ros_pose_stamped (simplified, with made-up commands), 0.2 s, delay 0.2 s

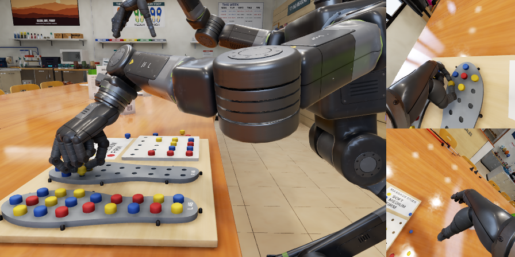R 582 -118 323, 0 0 -100, 100 0 0, 96, tips 15 -12 123, 21 106 124, 4 106 125, -13 107 122, -28 104 102. L 587 285 27, 0 0 -100, -72 -69 0, 4, tips 18 -33 106, 19 -60 108, 7 -44 63, -10 -42 56, -22 -41 51. Camera 346 770 230, 6 -97 -22, -100 -6 1
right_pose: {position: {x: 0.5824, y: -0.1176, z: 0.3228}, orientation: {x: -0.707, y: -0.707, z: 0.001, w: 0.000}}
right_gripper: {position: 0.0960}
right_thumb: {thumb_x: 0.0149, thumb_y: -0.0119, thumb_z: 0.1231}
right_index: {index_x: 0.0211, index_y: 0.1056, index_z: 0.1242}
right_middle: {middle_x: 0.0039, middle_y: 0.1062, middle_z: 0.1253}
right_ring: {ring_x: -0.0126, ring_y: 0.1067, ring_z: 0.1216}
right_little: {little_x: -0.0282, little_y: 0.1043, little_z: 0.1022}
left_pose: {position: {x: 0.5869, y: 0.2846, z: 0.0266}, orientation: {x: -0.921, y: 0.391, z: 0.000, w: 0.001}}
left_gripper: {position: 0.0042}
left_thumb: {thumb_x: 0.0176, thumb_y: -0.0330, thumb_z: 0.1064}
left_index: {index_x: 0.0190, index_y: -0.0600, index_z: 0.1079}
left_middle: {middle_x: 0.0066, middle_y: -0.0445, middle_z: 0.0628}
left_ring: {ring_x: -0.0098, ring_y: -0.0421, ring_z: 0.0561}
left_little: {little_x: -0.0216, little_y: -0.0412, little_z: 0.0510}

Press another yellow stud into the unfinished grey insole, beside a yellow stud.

right_pose: {position: {x: 0.5824, y: -0.1174, z: 0.3228}, orientation: {x: -0.707, y: -0.707, z: 0.001, w: 0.000}}
left_pose: {position: {x: 0.5865, y: 0.2843, z: 0.0196}, orientation: {x: -0.921, y: 0.391, z: 0.001, w: 0.001}}
left_gripper: {position: 0.0000}
left_thumb: {thumb_x: 0.0186, thumb_y: -0.0409, thumb_z: 0.1029}
left_index: {index_x: 0.0201, index_y: -0.0521, index_z: 0.1038}
left_middle: {middle_x: 0.0066, middle_y: -0.0446, middle_z: 0.0627}
left_ring: {ring_x: -0.0099, ring_y: -0.0423, ring_z: 0.0559}
left_little: {little_x: -0.0213, little_y: -0.0412, little_z: 0.0509}
